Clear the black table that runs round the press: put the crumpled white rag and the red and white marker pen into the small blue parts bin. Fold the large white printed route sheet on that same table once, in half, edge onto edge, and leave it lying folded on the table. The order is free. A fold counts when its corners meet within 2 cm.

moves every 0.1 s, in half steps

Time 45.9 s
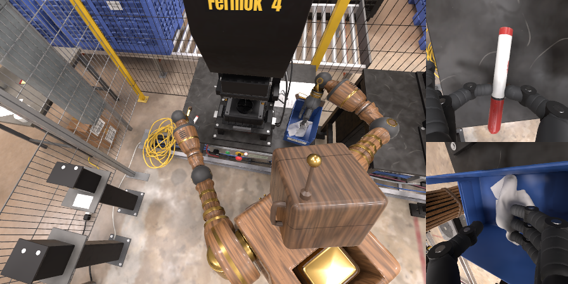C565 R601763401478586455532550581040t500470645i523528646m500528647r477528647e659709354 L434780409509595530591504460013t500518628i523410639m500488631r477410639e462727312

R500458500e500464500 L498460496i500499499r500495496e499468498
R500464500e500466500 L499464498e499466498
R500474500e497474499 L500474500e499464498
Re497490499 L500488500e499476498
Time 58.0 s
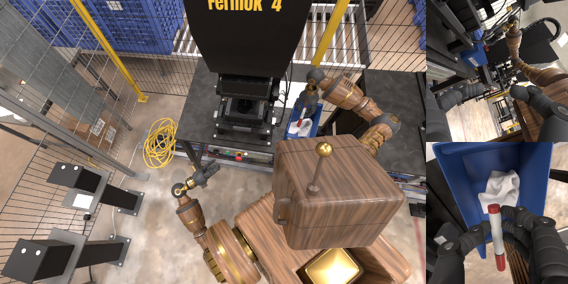C565 R599749407507599489587488452012t500483645i523513646m500513646r477514646e657704356 L481742329586490549515411456033t500526629i523398629m500475631r477398629e472772228

R544536548533518471500
R537564533524512480500
R519588518513504490500
R508594507
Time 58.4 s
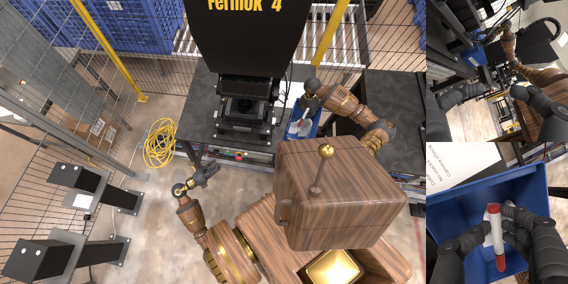C565 R606764413519598501581485444012t500483645i523513646m500513646r477514646e656712353 L482742329586490550515411456033t500526629i523398629m500475631r477398629e471772228

R503584503 L500500500
R506568499
R505552496m500497499r500497499
R505532496
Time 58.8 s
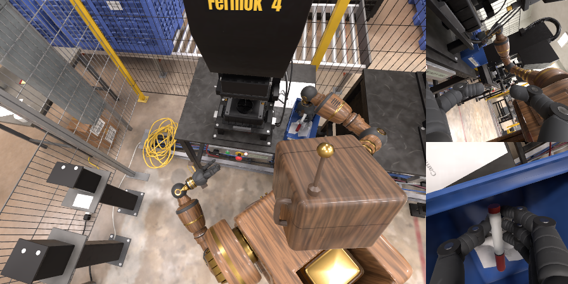C565 R607777414519598502582485444012t500483645i523513646m500513646r477514646e653723349 L481742329586490550515411456033t500526629i523398629m500475631r477398629e472772228

R501514497
hold
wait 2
Rt500507498
Rt500504498i500499499m500499499r500499499
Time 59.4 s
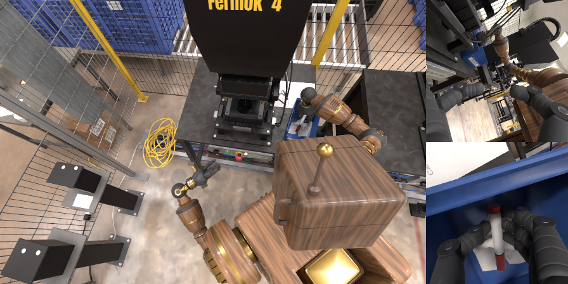C565 R607779414519598502582485444012t500483645i523513646m500514646r477514646e653724349 L482742329586490550515411456033t500526629i523398629m500475631r477398629e472772228

Rt500498499i500505500m500504500r500504500
Rt500493500i500509500m500509500r500508500
Rt500491500i500510500m500510500r500509500
hold
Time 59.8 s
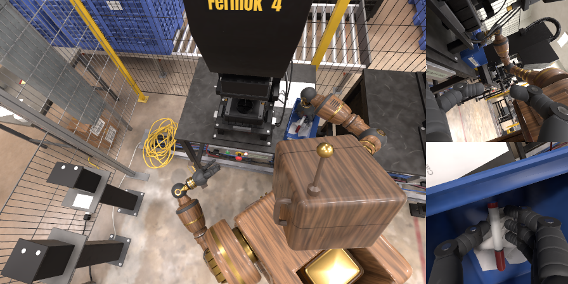C565 R607779414519598502582485444024t500479645i523520646m500520646r477520646e653724349 L482742329586490550515411456033t500526629i523398629m500475631r477398629e472772228

Rm500504500
hold
hold
hold
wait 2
